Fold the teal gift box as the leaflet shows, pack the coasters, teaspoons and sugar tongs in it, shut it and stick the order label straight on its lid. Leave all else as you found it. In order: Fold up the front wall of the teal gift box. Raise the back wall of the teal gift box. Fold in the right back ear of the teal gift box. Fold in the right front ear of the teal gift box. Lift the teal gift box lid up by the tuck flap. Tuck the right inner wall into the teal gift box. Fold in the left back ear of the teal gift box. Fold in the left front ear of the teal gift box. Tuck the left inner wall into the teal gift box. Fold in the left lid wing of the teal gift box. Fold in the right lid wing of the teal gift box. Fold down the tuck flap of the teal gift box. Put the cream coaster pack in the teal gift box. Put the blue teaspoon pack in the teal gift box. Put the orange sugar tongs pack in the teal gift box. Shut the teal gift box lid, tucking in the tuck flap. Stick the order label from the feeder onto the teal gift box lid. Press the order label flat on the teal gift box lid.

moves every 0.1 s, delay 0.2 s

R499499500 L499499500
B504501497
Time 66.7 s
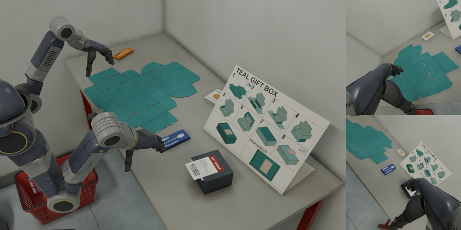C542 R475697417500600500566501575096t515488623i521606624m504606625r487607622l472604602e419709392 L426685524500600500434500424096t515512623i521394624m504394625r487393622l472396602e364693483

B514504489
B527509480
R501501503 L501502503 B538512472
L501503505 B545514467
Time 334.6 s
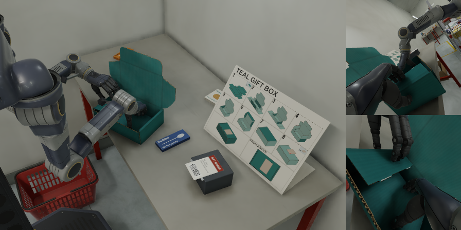C542 R456745511501600501518499598091t514492624i521598625m504598624r487600622l472600605e412708421 L429730529547583469431556546049t515486624i521421625m504422625r488420622l472418610e350710496

L502505499504500505500
L502505499504500506500
L503505499504500507500m500501500
L503505498505500508500
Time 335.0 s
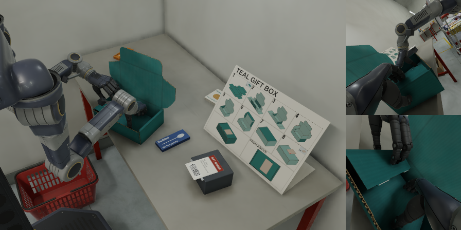C542 R456745511501600501518499598091t514492624i521598625m504598624r487600622l472600605e412708421 L430732529541587473428549548049t515486624i521421625m504422625r488420622l472418610e350709497

L502504498505500508500
L502504498504500506500e497499503
L502503498503500504500m499500500
L501502499502500503500
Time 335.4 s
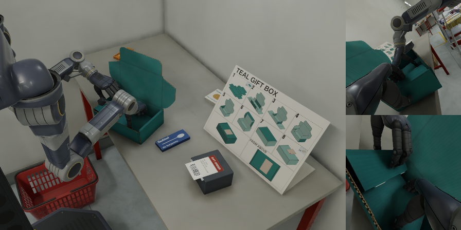C542 R456745511501600501518499598091t514492624i521598625m504598624r487600622l472600605e412708421 L430733529532592479423539551049t515486624i521421625m504422625r488420622l472418610e350709498

hold
L501502500500500501500
Li501500501m501501500
L500501500
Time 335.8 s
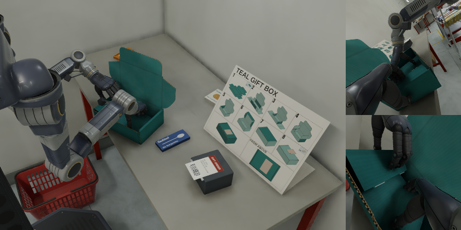C542 R456745511501600501518499598091t514492624i521598625m504598624r487600622l472600605e412708421 L430734528530593481422536552050t515486624i521421625m503421625r488420622l472418610e350709498

hold
L501501500500500501500
L501502500
L502503500501500502500
L502504500502500504500
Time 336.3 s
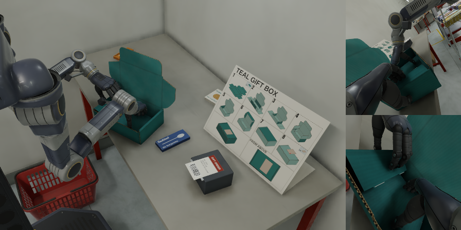C542 R456745511501600501518499598091t514492624i521598625m504598624r487600622l472600605e412708420 L430734529529594481422535552050t515486624i521421626m504421625r488420622l472418610e350709498

L503506500504500505500
L503507500505500506500
L502507499505500507500i499500499
L502507499504500507500
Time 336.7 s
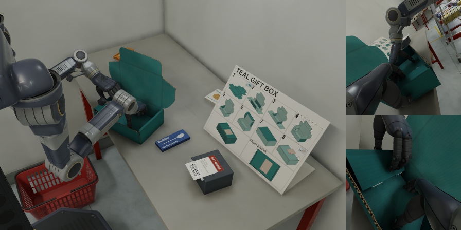C542 R456745511501600501518499598091t514492624i521598625m504598624r487600622l472600605e412708420 L431736529523596485420528553050t515486624i522421626m504421625r488420622l472418610e350709499

L502507499504500506500
L501507499504500506500m500500501
L500505500
L500504500501500502500i500501501
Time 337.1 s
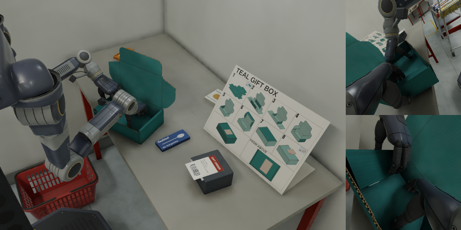C542 R456745511501600501518499598091t514492624i521598625m504598624r487600622l472600605e412708420 L431739529514599491418517555050t515486624i521420625m504421625r488420622l472418610e351709500

L500503500501500502500
Lm499502500
hold
hold
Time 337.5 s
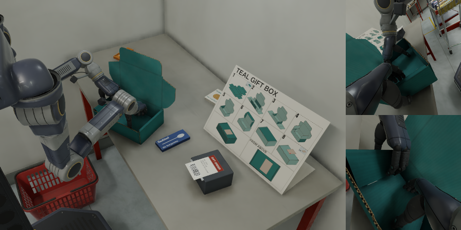C542 R456745511501600501518499598091t514492624i521598625m504598624r487600622l472600605e412708420 L431740529512599492418514555050t515486624i521420626m504420626r488420622l472418610e351709501

L501500500
Lm500501499
L501500500501500499500i501501499
L500501501502499499500
L500501501502499499500m501501500
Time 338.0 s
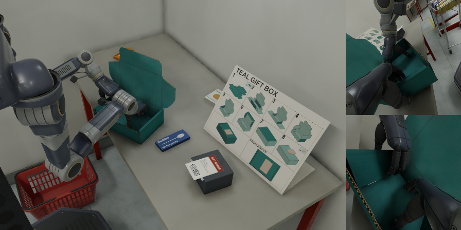C542 R456745511501600501518499598091t515492624i521598625m504598624r487600622l472600605e412708420 L431739529513599493418514555050t515486624i521421625m503421625r488420622l472418610e351709500

L500500501503500499500
L499500502505500498500
L499501502506499498500
L499502502507499497500
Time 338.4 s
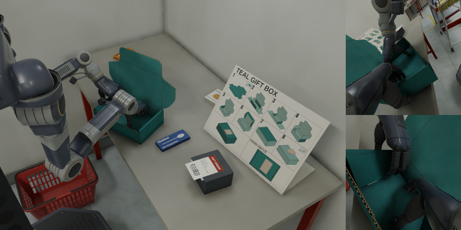C542 R456745511501600501518499598091t515492624i521598625m504598624r487600622l472600605e412708420 L431740530515599499418513555051t515486624i522420625m504420625r488420622l472418610e350709498

L500502502508499497500i499502501
L500502502509499496500i499503501
L499502502510499496500
L499503502510499496500
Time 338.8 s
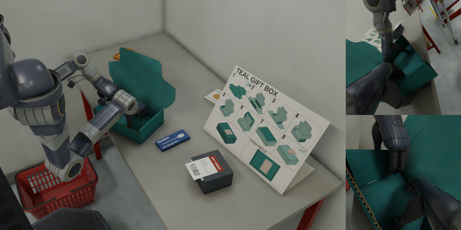C542 R456745511501600501518499598091t515492624i521598625m504598624r487600622l472600605e412708421 L431740531520598510418511555050t515486624i521420626m504421625r488420622l472418610e349710492

L499503502510499495500
L499503502511499495500m500499500
L499502502511499495500
L499502502511499496500i500503499
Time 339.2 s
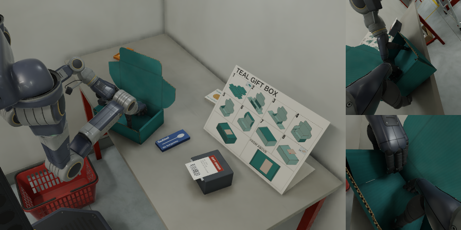C542 R456745511501600501518499598091t515492624i521598625m504598624r487600622l472600605e412708421 L431741532526593525417508556050t515486624i521420626m504421625r488420622l472418610e347710483

L499502502510499496500
L499502502509499496500
L499502502508499496500
L499502502507499497500
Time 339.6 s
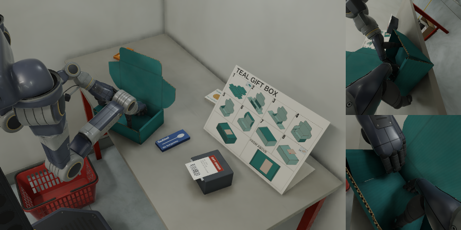C542 R456745511501600501518499598091t515492624i521598625m504598624r487600622l472600605e412708421 L430741533532586540417505556050t515486624i521420625m504420625r488420622l472418610e346709474

L500502502507499497500i500503500
L500501502505499498500
L500501501503500499500
L501501501503500499500i499503500
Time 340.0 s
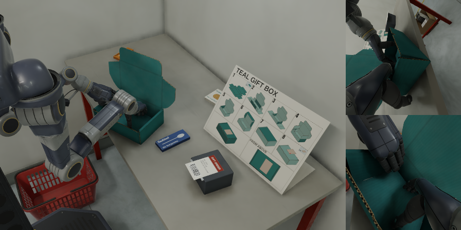C542 R456745511501600501518499598091t515492624i521598625m504598624r487600622l472600605e412708421 L430741534535581547417504555050t515486624i521421625m504420625r488420622l472418610e345707468

hold
L500501500501500500500
L500501500501500500500i500503500
hold
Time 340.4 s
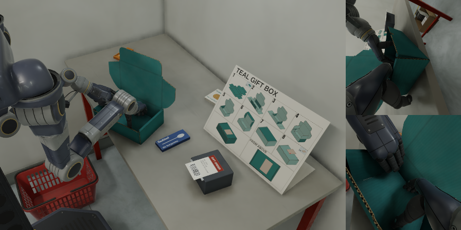C542 R456745511501600501518499598091t515492624i521598625m504598624r487600622l472600605e412708421 L430742534536579550417503555050t515486624i520421625m504420625r488420622l472418610e345707467

hold
L500502501t500495500i500501500m500505500r500505500l500503500
Li501500500
L500502501t500495500m500505500r500505500l500503500
Lt500496500m499500500r500505500l500503500
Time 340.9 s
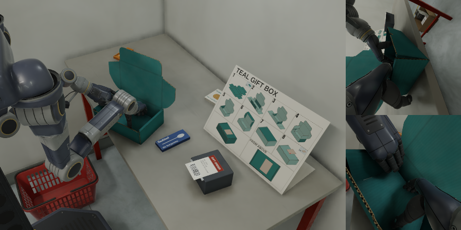C542 R456745511501600501518499598091t515492624i521598625m504599624r487600622l472600605e412708421 L430742534536579550417503555045t515482624i521421625m504424625r488424622l472420610e345707467

Lt500496500r500505500l500503500
Lr500505500l500503500
Lt500496500r500505500l500504500
Lr500500499
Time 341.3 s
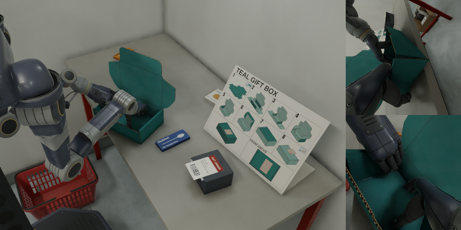C542 R456745511501600501518499598091t515492624i521598625m504599624r487600622l472600605e412708421 L430742534536579550417503555041t515478624i521420625m504423625r488428622l472423610e345707467

L500500501500500499500t500496500l500504500
Lt500496500r500499500l500504500
L500500501499500499500i499500500l500504500
L500499500498500498500t500497500l500505500
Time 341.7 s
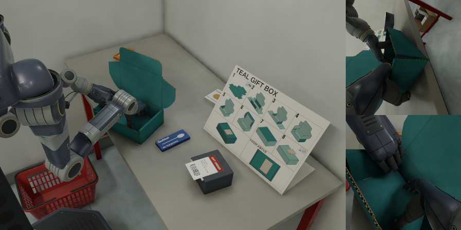C542 R456745511501600501518499598091t515492624i521598625m504598624r487600622l472600605e412708421 L430742534537578550417504555037t515474624i522420625m504423625r488428621l472429610e345707466

Lt499497500l500506500
L501499500499500498500t499497500l500506500
L501499501t500497500l501506500
L500499501499500499500t500497500l501506500
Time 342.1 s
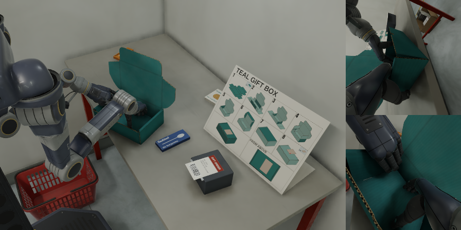C542 R456745511501600501518499598091t515492624i521598625m504599624r487600622l472600605e412708421 L430742534539578548417507555034t515470624i521419625m503423626r487428622l472435610e345707466

Lt500497500l500501499
Lt500497500l500501499
Lt500497500
Lt500497500
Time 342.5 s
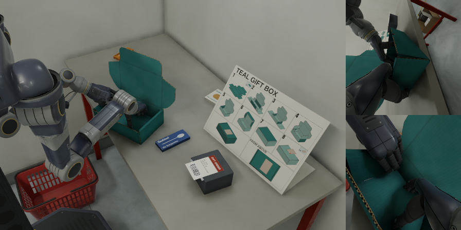C542 R456745511501600501518499598091t515492624i521598625m504598624r487600622l472600605e412708421 L430741534540578548417508555030t515466624i521419625m503423626r487428622l472436609e345707467

Lt500501500r500499500l500495500
Lt502485494i500509499m501505498l500488500
Lt504469485i500518497m501510497l500490500
Lt506460477i500525495m501514496r500502499l500493500
Lt505465479i500519495
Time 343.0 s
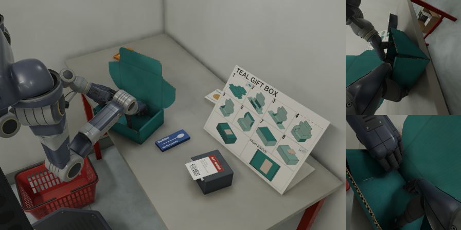C542 R456745511501600501518499598091t514492624i521598625m504598624r487600622l472600605e412708420 L430741535539578548417508555019t516460623i521425625m504427624r487427622l472427609e345707467

Li499520495m500511497r500507498l500503500
Lt504466480m500511497l500502500
Ll500502500
L503499495t504466479m500508498r501503500l500502500
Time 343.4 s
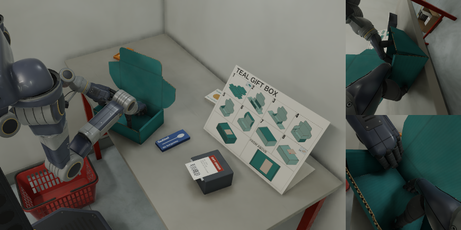C542 R456745511501600501518499598092t513491624i521598625m503598624r487600622l472600605e412708420 L429742536539578548417508555004t516454621i520435623m504434623r487432620l472427609e345707467

Lt504469481i500511497m500508499r501504500
Ll500503500
Li500512496m500508498r500505499l500503500
L503500496500500499500r500506498
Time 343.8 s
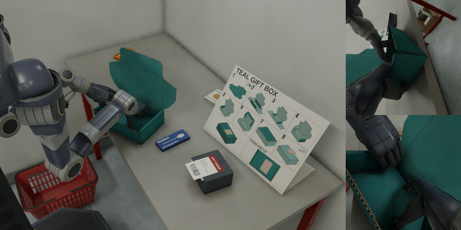C542 R456745511501600501518498598092t513491624i521598625m503598624r487600622l472600605e412708420 L429742536539578548417508555004t516453621i520435624m504434624r488433621l472430609e345707467

L503500496501500499500l500503500
L503501497503500500500l500501500
L503501497505500500500
L502503497506500499500l501499500
L502504498507500499500t504469481
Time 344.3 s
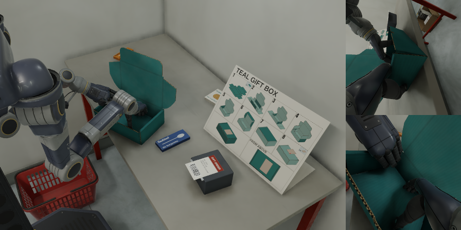C542 R456745511501600501518498598092t513491624i521598625m503598624r487600622l472600605e412708420 L429742536539577551416506555003t516453621i520435623m504434624r488433621l472431610e345706465

L502506498507500499500
L502508498506501498500l500502499
R499514496 L502509499505501498500
L502510500505501498500t505467478i500514495r500504499
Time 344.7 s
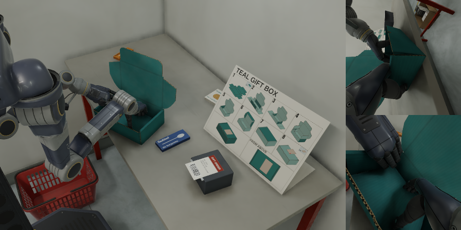C542 R456745510501600501518498598092t513492624i521598625m503598624r487600622l472600605e412708420 L429741536538574556416502554004t516453622i521435623m504434624r488434621l473431609e344706463

L503512500505502497500l499499500
L503513500505502497500
R499515497 L502515500506502497500
L503516500
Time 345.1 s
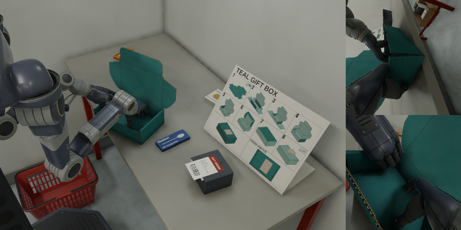C542 R456745510501600501518499598091t513493624i521598625m503599624r487600622l472600605e412708421 L429742536538573558415501553003t516453621i521435623m504434624r488433621l473432609e344705463

L503517500506503497500
L503518500
L503518500506503496500e501497491
hold
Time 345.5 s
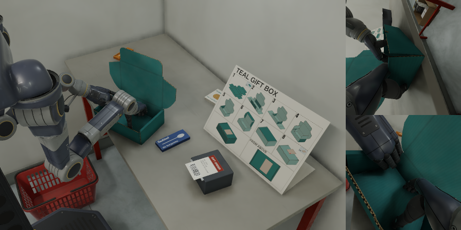C542 R456745510501600501518499598091t513493624i521598625m503599624r487600622l472600605e412708421 L429742536537572559415500553003t516453621i521435623m504434624r488433621l472432609e344705462

hold
hold
hold
R499514498 L503519500502500494500
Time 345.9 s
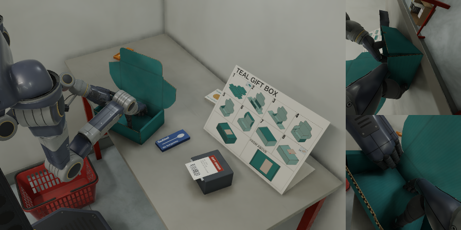C542 R456745510501600501518499598091t513493624i521598625m503599624r487600622l472600605e412708421 L429741536537570560417497555003t518453621i522434623m504434624r488434621l472432609e345705462

R500513498 L503517500501500495500
R500510499 L502514500501500495500
R500507499499499500500 L501510500501500495500
R500505500500500500500 L501507501502501497500
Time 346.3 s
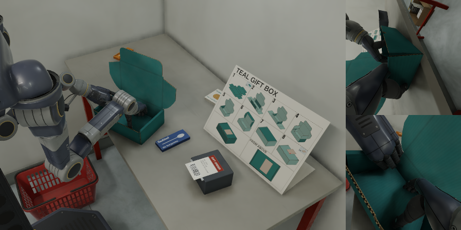C542 R456745510501600501518499598091t513493624i521598625m503600624r487600622l472600605e412708421 L429741536536572560416496554003t517452621i521434624m504434624r487434621l472432609e345706462

R500502500t501502500 L501503501504502498500
R500501500m500500501 L501502501
R499501500 L501501501503502498500
R499501500
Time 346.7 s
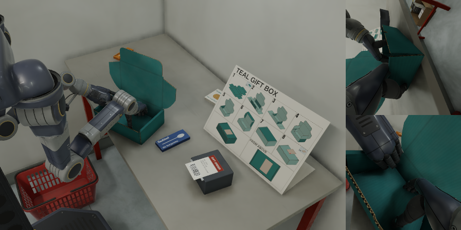C542 R456744510501600501518499598089t514494624i521598625m504599625r487600622l472600605e412709420 L429741536535572559416497554003t517452621i521434624m504433624r487433621l472432609e344706462

hold
hold
R499501500
R498501501500501500500 L501501502
R498501503 L501501504502502498500
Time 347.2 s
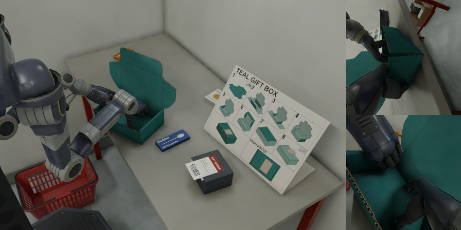C542 R456744510501600501518499598089t514495624i521598625m504599625r487600622l472600605e412708420 L429741536536572560416496555003t517452621i521434624m504433624r487434621l472432609e344705462

R498501505500502500500 L501501507502503498500
R498501506500503500500 L501501509502504499500
R498501507500503500500 L501501510502504498500
R498501508500504500500 L502502512502505498500
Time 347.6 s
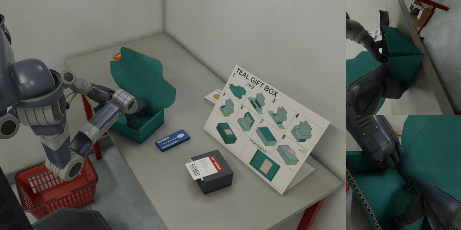C542 R456744512501600501521498598089t514495624i521598625m504599625r487600622l472600605e412708421 L430741539537572559418496557003t517452621i521434624m504433624r487434621l472432609e345707466

R497502509500504500500 L502502514502505498500
R497502510500504500500 L502502515502505498500
R497502511499505500500 L502502516502505498500t503469479
R497502511499505500500 L502502516501506498500
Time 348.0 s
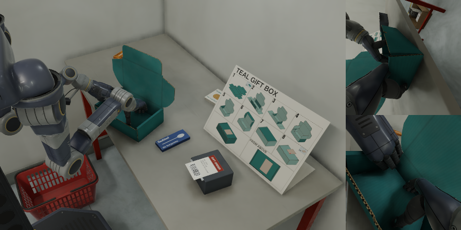C542 R455744517501600501528498596089t514495624i521598625m504598625r487600622l472600605e412707424 L431741545541572556422496562003t517452621i521434624m504433624r487434621l472432609e346708473

R497501510500504500500 L502501516501506498500
R497501509500504500500 L501502515502506498500
R497501509500505500500 L501502514502505498500
R497501508500504500500 L501502513501505498500
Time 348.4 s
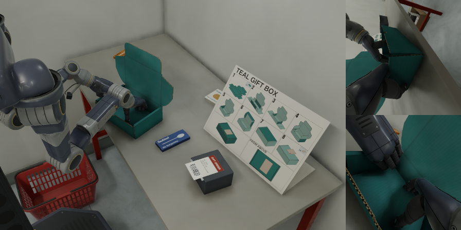C542 R454744521501600501534499594089t515495624i521598625m504598625r487600622l472600605e411706427 L431741551545572553427496568003t517452621i521434624m504433624r487434621l472432609e348710482

R497501507500503500500 L502502512501505498500
R498501506500503500500 L502502510
R498501505499503500500 L501502508502503498500
R499501503 L501501505
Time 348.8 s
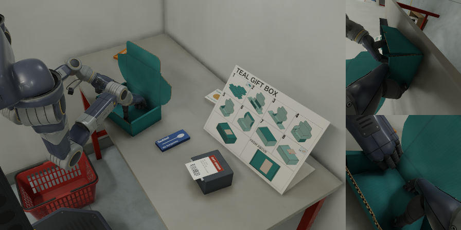C542 R453744524501600501538499592089t515495624i521598625m504599625r487600622l472600605e410705430 L432741555547572551430496571003t517452621i521434624m504433624r487434621l472432609e349710488

R499501501 L501501504501502498500
hold
R499501500500500500500
hold
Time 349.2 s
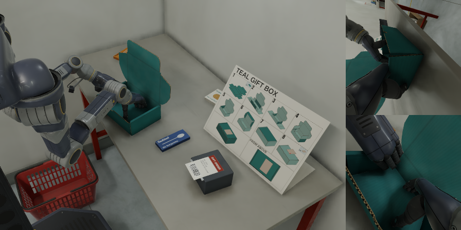C542 R453744525501600501540499592089t515495624i521598625m503599625r487600622l472600605e410705431 L433741557549572550431496573003t517452621i521434624m504433624r487434621l472432609e349710491

hold
R500502499
R500504499
R500507499
R500509499
R499511498
R499512497
